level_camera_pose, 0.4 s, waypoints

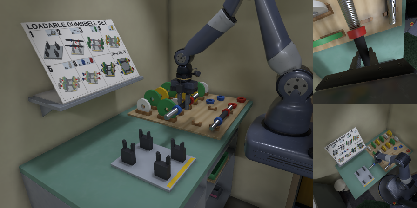R 111 379 918, 0 100 0, 83 0 -56, 25. Base. Camera 517, -1 37 93, 100 3 0
R528595479500600500583500444025 B500500500

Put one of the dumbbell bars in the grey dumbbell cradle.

R500593453500600500583500444001
